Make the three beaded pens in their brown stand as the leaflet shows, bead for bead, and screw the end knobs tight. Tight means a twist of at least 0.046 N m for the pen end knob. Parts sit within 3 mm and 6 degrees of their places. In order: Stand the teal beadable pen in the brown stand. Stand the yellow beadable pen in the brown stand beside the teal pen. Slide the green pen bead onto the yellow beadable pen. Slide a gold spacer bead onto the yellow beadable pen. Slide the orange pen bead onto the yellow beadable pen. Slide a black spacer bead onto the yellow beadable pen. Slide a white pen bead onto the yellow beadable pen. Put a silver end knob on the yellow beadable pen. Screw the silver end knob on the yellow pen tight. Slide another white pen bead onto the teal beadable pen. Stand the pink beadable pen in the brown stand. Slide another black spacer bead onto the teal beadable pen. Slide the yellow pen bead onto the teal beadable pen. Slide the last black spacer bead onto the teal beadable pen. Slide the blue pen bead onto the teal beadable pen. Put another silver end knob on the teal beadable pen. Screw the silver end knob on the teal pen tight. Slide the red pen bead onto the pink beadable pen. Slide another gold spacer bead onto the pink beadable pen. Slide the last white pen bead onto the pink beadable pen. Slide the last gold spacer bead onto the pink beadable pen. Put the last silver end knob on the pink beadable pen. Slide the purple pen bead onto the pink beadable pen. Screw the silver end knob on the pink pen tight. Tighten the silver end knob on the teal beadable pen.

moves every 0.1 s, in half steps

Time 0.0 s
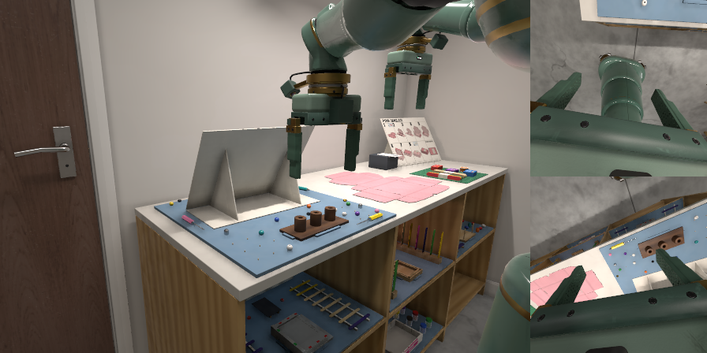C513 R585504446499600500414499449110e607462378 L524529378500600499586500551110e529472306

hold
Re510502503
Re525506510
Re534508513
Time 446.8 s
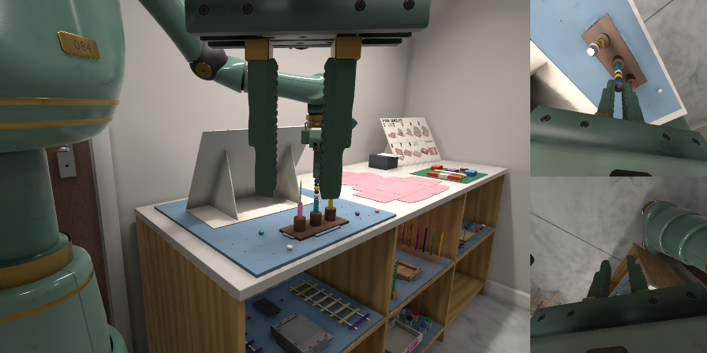C513 R503514293499600500400499509025e439485280 L535547451499600500487500401013e464474448

L500500500500500500497
hold
hold
L499498498500500500497
hold
hold
L498500501
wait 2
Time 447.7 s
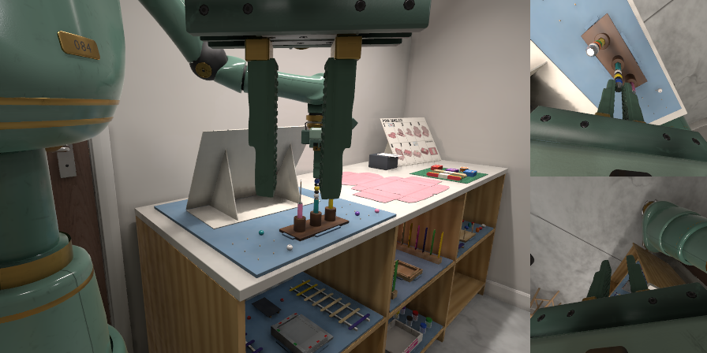C513 R503514293499600500400499509025e439485280 L535548451499600500487500401012e464474448

hold
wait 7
L500498500500516500500
L500498500500546500500
L500498500500570500500
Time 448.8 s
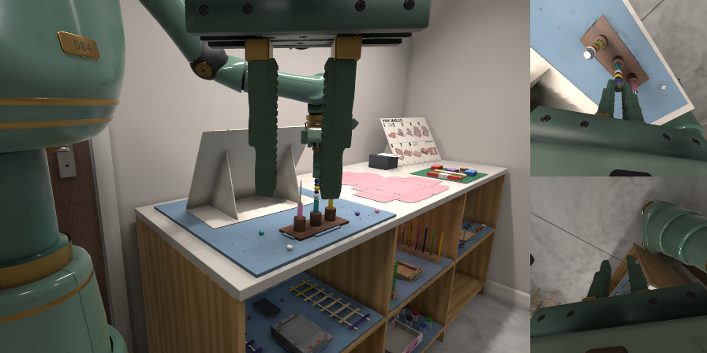C513 R503514293499600500400499509025e439485280 L535547451499600500471500404012e465473448

L498498501500578500500
L498498501500580500500
L499500498500580500500
L500500500500580500500
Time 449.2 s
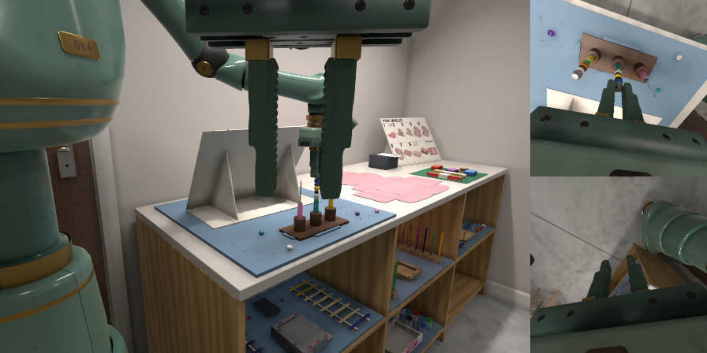C513 R503514293499600500400499509025e439485280 L535548451499600501423500437012e465472450

L500498500500580500500
L500498500500580500500
L500498500500578500500
L498500501500580500500
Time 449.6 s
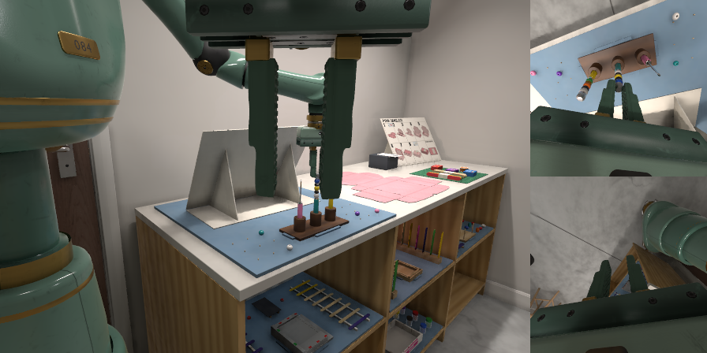C513 R503514293499600500400499509025e439485280 L536547450499600501400500491012e466470451

L500500500500580500500
L499498498500580500500
L499498498498580501500
L500498500498580501500
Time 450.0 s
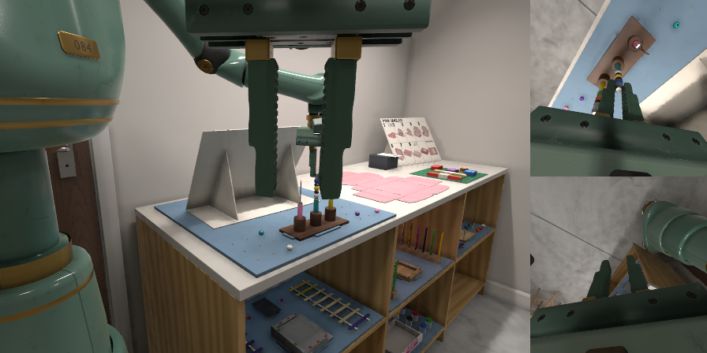C513 R503514293499600500400499509025e439485280 L535548449500600501413499549012e466469453

L500500500500580500500
L498500501500580500500
L498498501500580500500
L500498500500580500500
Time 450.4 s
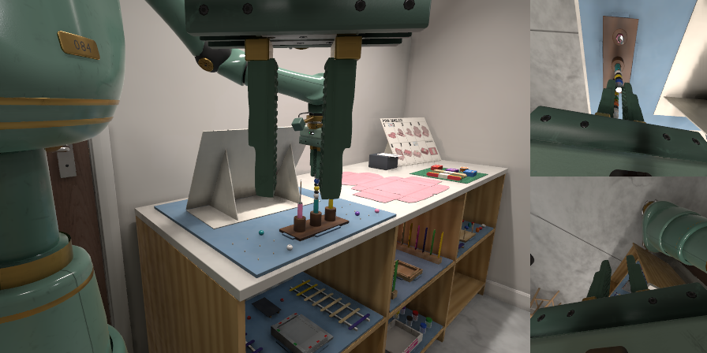C513 R503514293499600500400499509025e439485280 L535548449500600501455499590012e466468454

L499498498500580500500
L499500498500580500500
L500500500498566501500
L498498501498534501500
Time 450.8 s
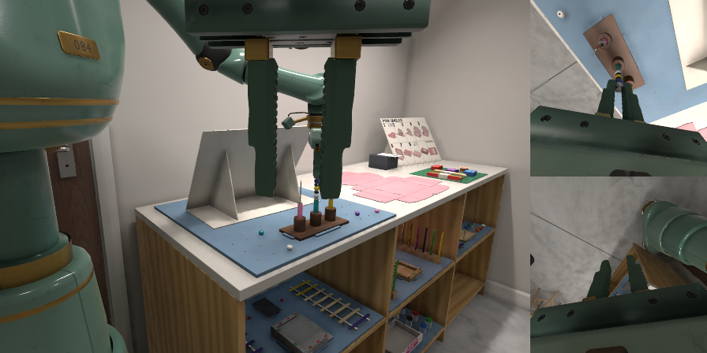C513 R503514293499600500400499509025e439485280 L534548449501600501509499600012e467467454

hold
hold
hold
L500498500500500500509
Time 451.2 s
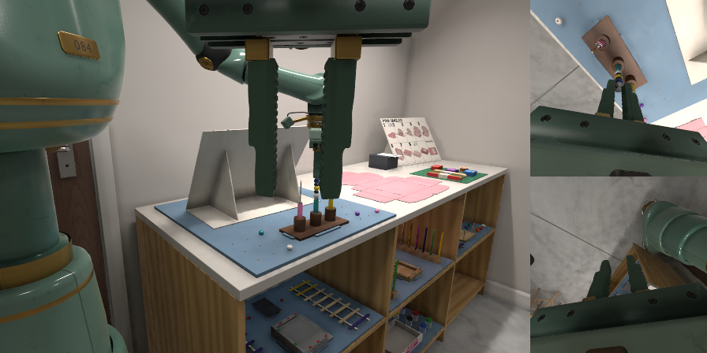C513 R503514293499600500400499509025e439485280 L534547449501600500513500599012e466467455

hold
hold
L497500499
hold
hold
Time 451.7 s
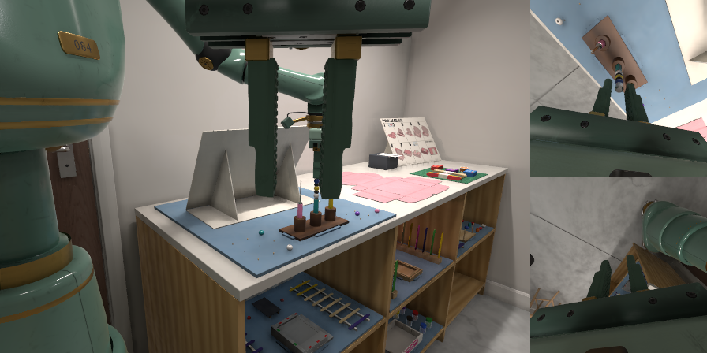C513 R503514293499600500400499509025e439485280 L534548449501600500514500599021e466467455

hold
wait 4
L500498500500488500500
L500498500500464500500
L500500500500446500500
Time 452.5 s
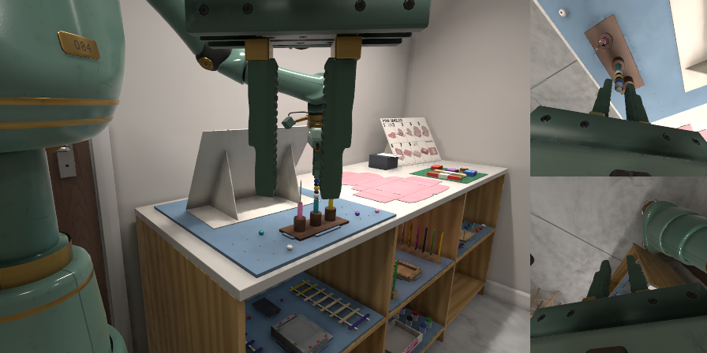C513 R503514293499600500400499509025e439485280 L534547449501600500496500600021e466467455

L500500500500440500500
L500500500500438500500
L500500500500438500500
L497500499500436500500
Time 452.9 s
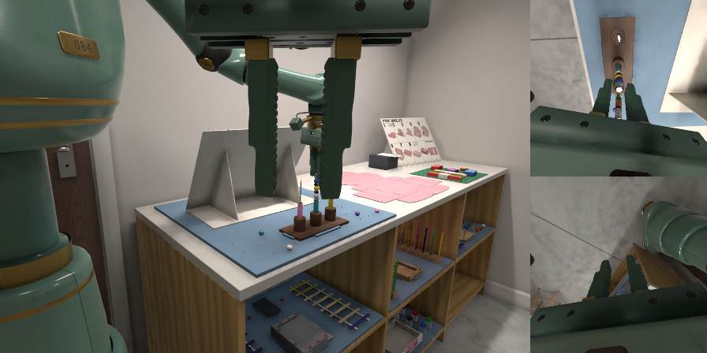C513 R503514293499600500400499509025e439485280 L535548449500600500452500588021e467468454

L497498499500436500500
L500498500500438500500
L500500500502438499500
L497500499502440499500
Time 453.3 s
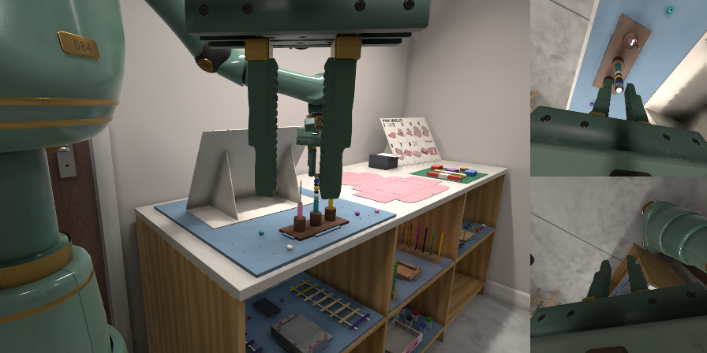C513 R503514293499600500400499509025e439485280 L535548449500600501417500557021e466469453

L497498499500440500500
L500498500500438500500
L500498500500436500500
L500498500500438500500
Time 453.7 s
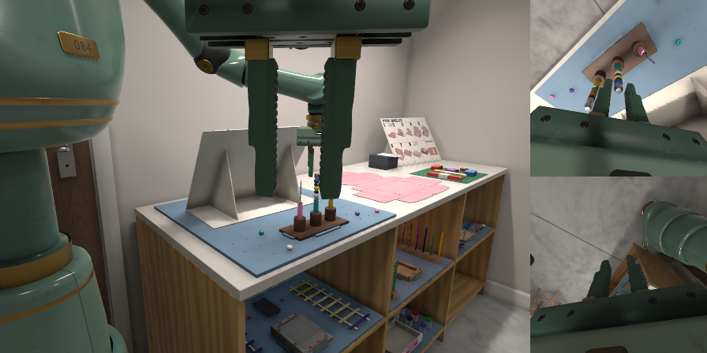C513 R503514293499600500400499509025e439485280 L536547450500600501401500513021e466469453

L500500500500440500500
L500500500500438500500
L500500500500438500500
L500500500500438500500
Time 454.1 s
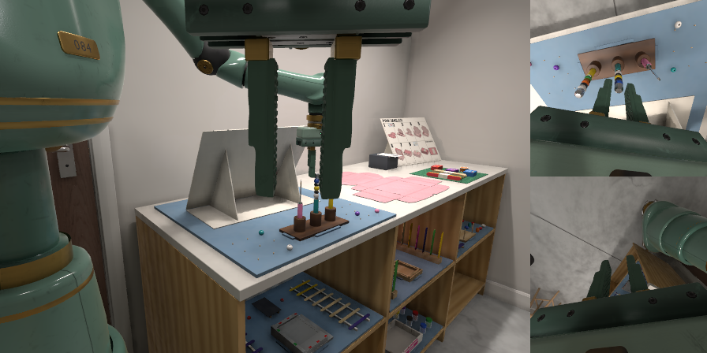C513 R503514293499600500400499509025e439485280 L536548450499600501405500467021e466470452

L498500501500438500500
L498498501500438500500
L499498498500438500500
L499500498500438500500
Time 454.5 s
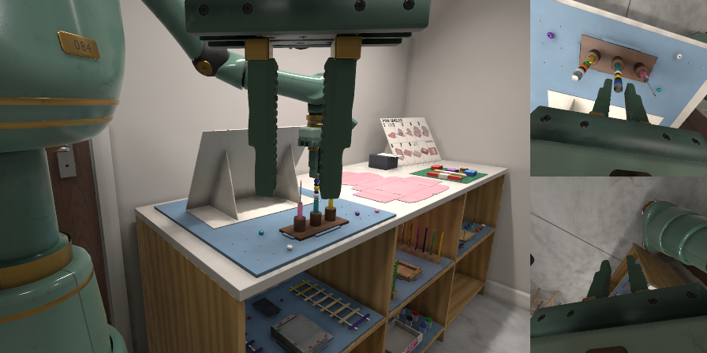C513 R503514293499600500400499509025e439485280 L535547451499600500430500429021e465471451

L499500498500438500500
L500500500500438500500
L500498500500438500500
L500498500500438500500
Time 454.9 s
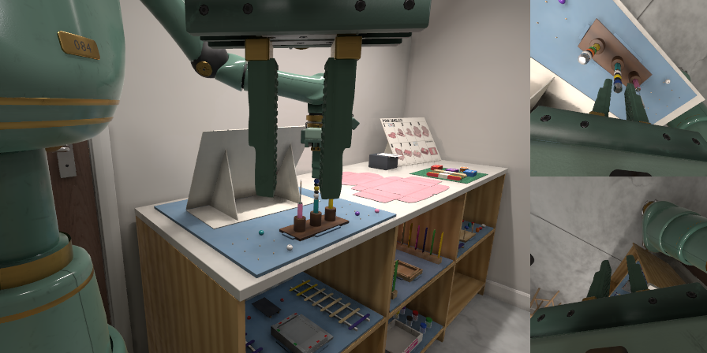C513 R503514293499600500400499509025e439485280 L535547451499600500470500405021e465472450

L500498500500450500500
L498500501500476500500
L498500501
L500500500500500500500
L500498500
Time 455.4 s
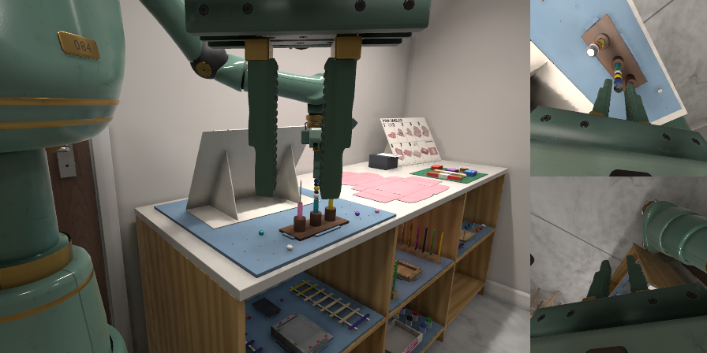C513 R503514293499600500400499509025e439485280 L535548451499600500487500401021e465473449

hold
hold
hold
L499500498500500500497
L499500498500500500497
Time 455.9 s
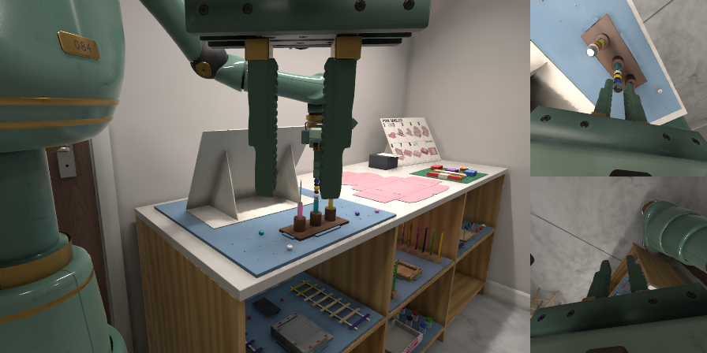C513 R503514293499600500400499509025e439485280 L535548451499600500486500401018e465473449

L500500500500500500497
L498498501
L498498501500500500497
hold
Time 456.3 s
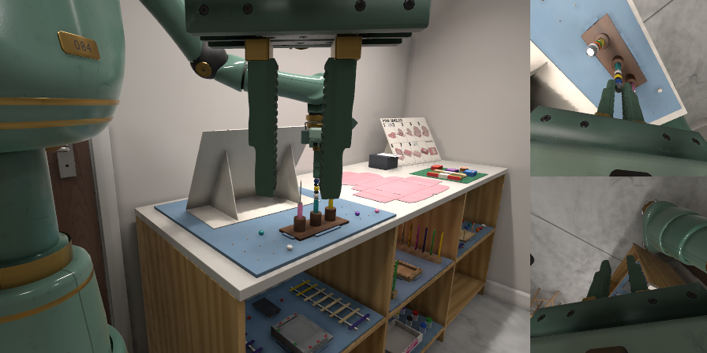C513 R503514293499600500400499509025e439485280 L535547451499600500486500401013e465473449

L500500500500500500497
hold
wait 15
L500500500500516500500
L500500500500546500500
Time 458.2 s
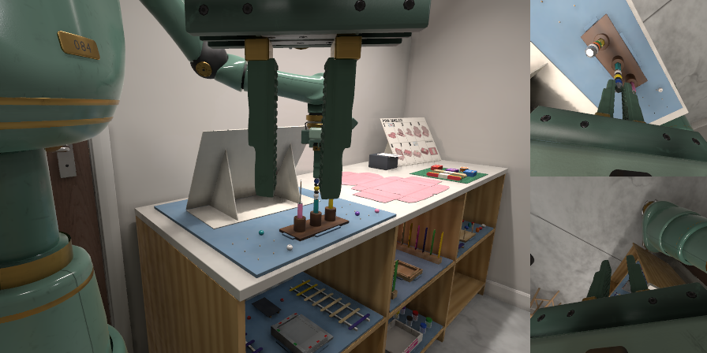C513 R503514293499600500400499509025e439485280 L535547451499600500485500401013e465473449

L500500500500570500500
L500500500500580500500
L498500501500580500500
L498500501500580500500
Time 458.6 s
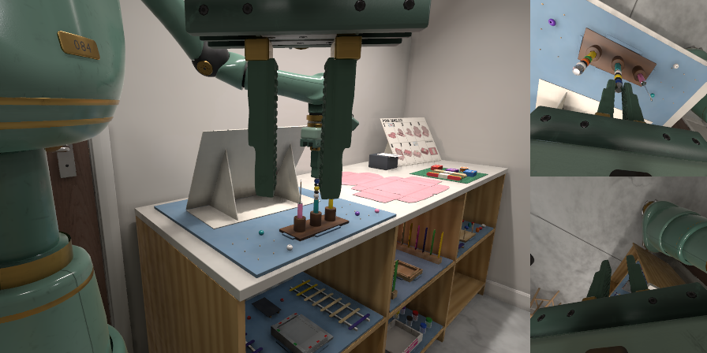C513 R503514293499600500400499509025e439485280 L535547451499600501433500426013e465471451

L499500498500580500500
L499500498500578500500
L498500501500580500500
L498500501498580501500
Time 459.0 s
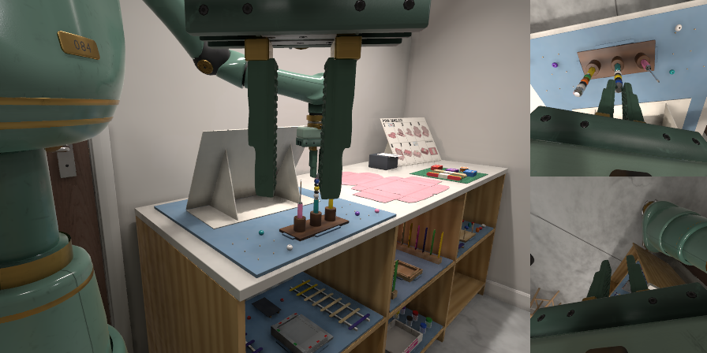C513 R503514293499600500400499509025e439485280 L536547450499600501405500469013e466470452

L500500500498580501500
L500500500500578500500
L500498500500580500500
L498498501500582500500
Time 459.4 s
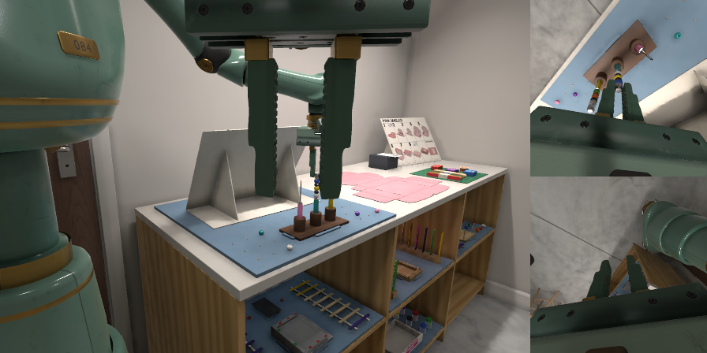C513 R503514293499600500400499509025e439485280 L535547449499600501404499528013e466469453

L498500501500580500500
L498500501499580498500
L500500500499578498500
L500500500500580500500
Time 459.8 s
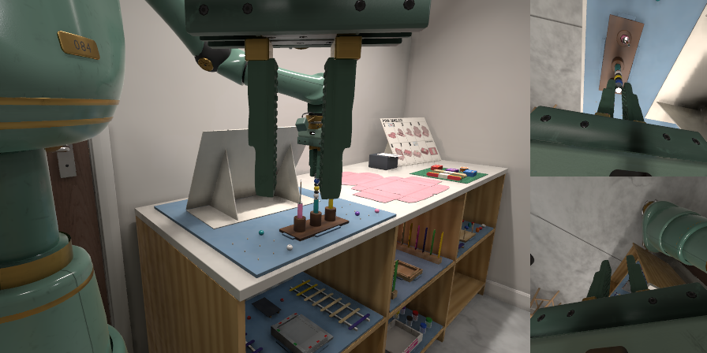C513 R503514293499600500400499509025e439485280 L535548449501600501443500582013e466468454

L500500500500580500497
L500500500500580500500
L498498501500580500500
L497498499500564500500
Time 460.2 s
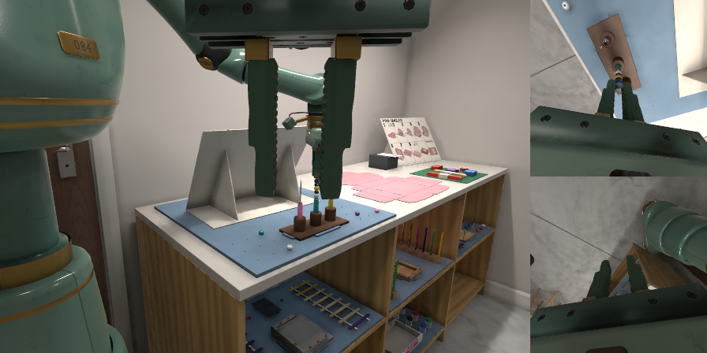C513 R503514293499600500400499509025e439485280 L534548449501600501499499600012e466467455

L500500500500534500500
hold
hold
hold
hold
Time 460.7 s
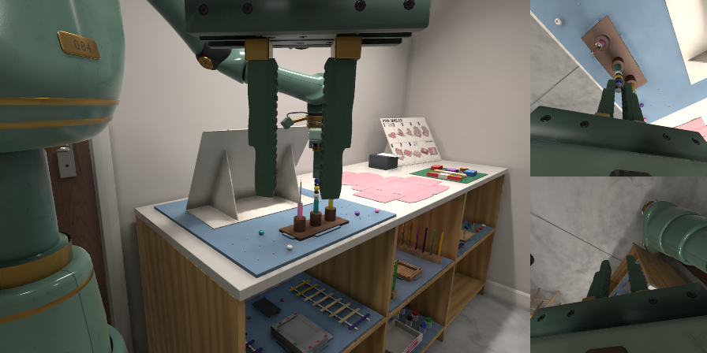C513 R503514293499600500400499509025e439485280 L534548449501600501514499599012e466467455

hold
L500500500500500500509
hold
hold
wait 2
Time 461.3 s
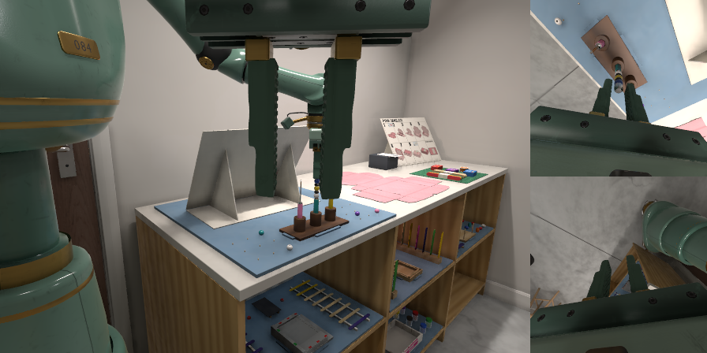C513 R503514293499600500400499509025e439485280 L534548449501600501514499599021e467467455

hold
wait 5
L498498501500488500500
L498498501500464500500
L500498500500446500500
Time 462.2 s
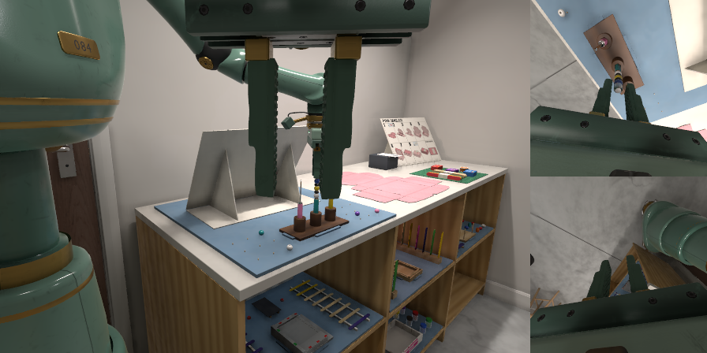C513 R503514293499600500400499509025e439485280 L534548449501600501496499600021e466467455

L499500498500438500500
L499500498500438500500
L498500501500438500500
L498498501500438500500
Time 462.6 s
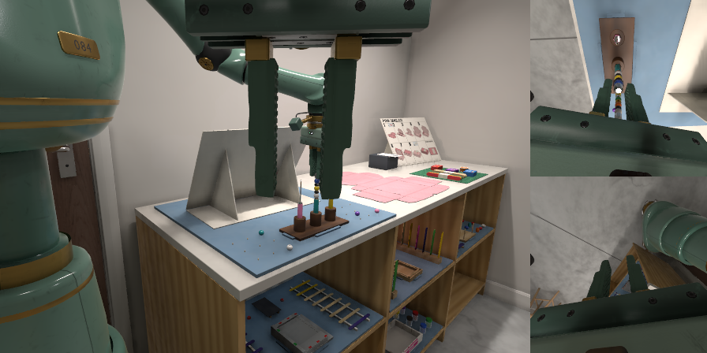C513 R503514293499600500400499509025e439485280 L535548449500600501457499590021e466467454

L498498501500438500500
L500500500500438500500
L498500501500436500500
L497500499500438500500
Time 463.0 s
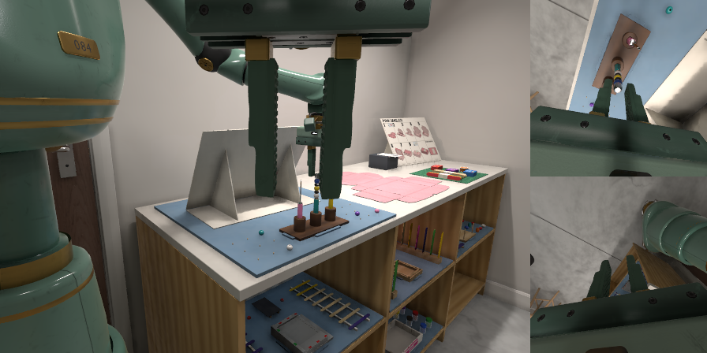C513 R503514293499600500400499509025e439485280 L535548449500600501421500561021e466468454

L497500499500438500500
L499500498501438502500
L500498500501438502500
L502498499502438499500
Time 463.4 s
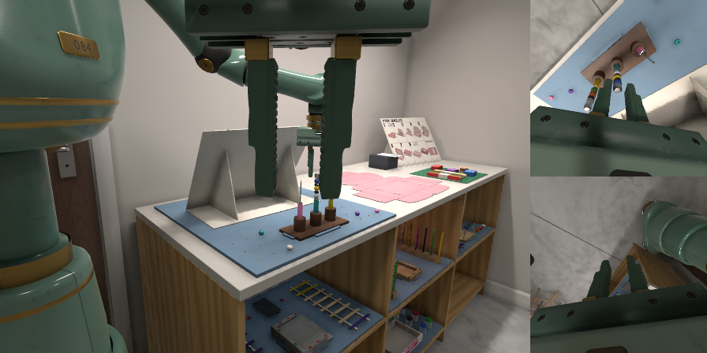C513 R503514293499600500400499509025e439485280 L535548450499600501401499514021e466469453

L500498500502438499500
L500500500500438500500
L500500500500438500500
L500498500500438500500
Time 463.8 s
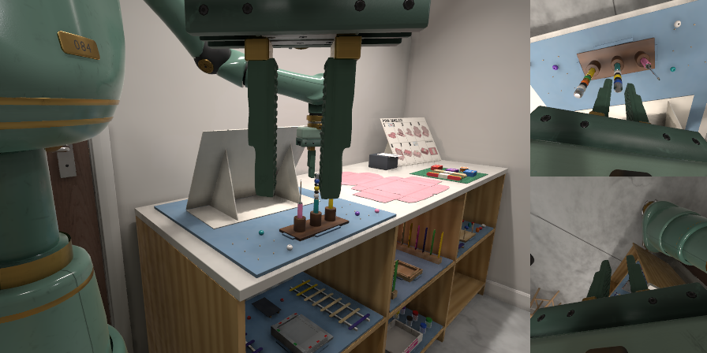C513 R503514293499600500400499509025e439485280 L535548450499600501405499467021e466470452

L498498501500438500500
L500500500500438500500
L500500500500438500500
L499498498500438500500
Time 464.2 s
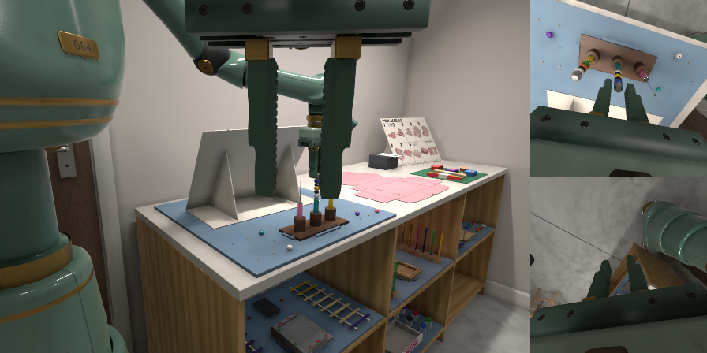C513 R503514293499600500400499509025e439485280 L535548451498600500430499428021e466470451

L499498498500438500500
L498500501500440500500
L498500501500440500500
L500500500500438500500
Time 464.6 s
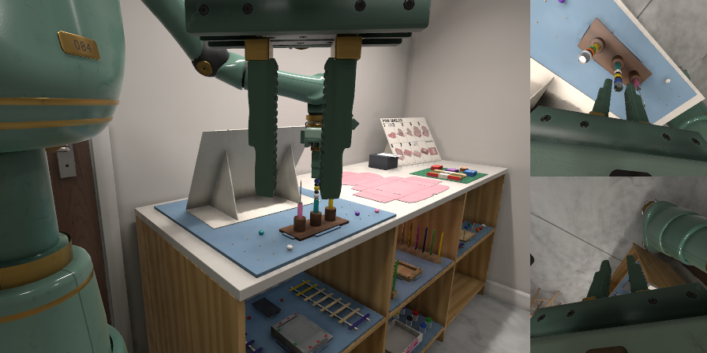C513 R503514293499600500400499509025e439485280 L535548451499600499470499405021e465471451

L499500498500450500500
L499498498500474500500
hold
hold
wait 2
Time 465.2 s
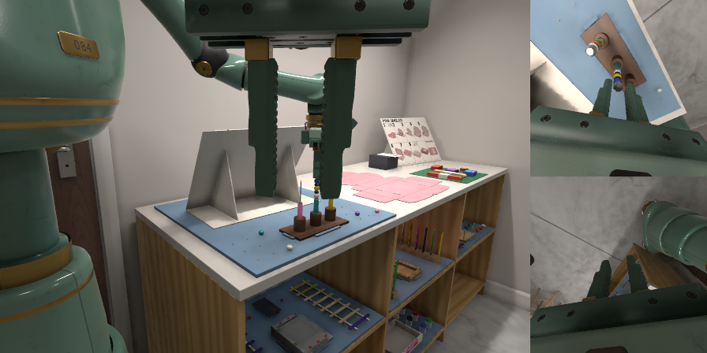C513 R503514293499600500400499509025e439485280 L534548451499600499486499401021e465472450

hold
hold
L498500501500500500497
L498500501500500500497
L500500500500500500497
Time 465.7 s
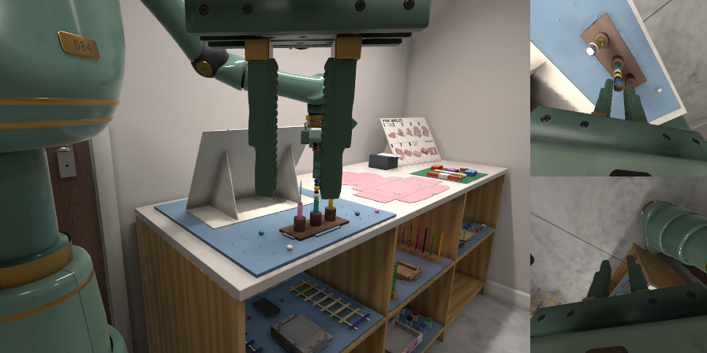C513 R503514293499600500400499509025e439485280 L534548451499600499486499401015e465472450

hold
L500498500500500500497
hold
L500498500500500500497
hold
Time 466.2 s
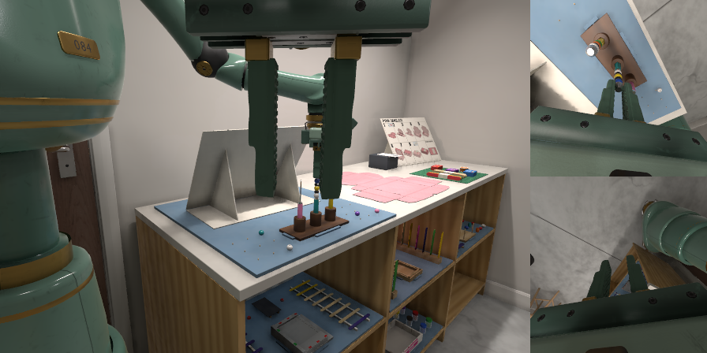C513 R503514293499600500400499509025e439485280 L535547451498600499487499401013e465472450

L500500500500500500497
hold
hold
L497498499
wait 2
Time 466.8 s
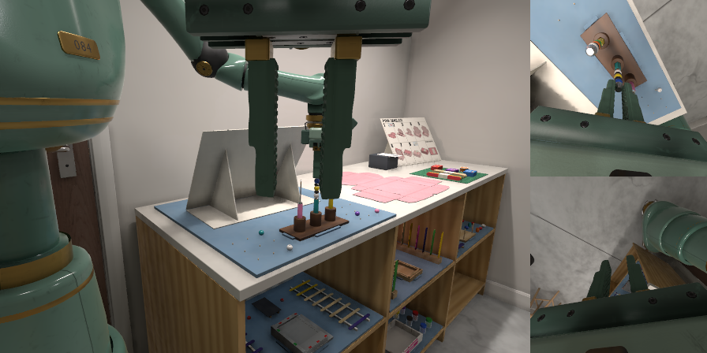C513 R503514293499600500400499509025e439485280 L534548451499600499487499401013e465472450

hold
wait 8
L500500500500516500500
L500500500500546500500
L500498500500570500500
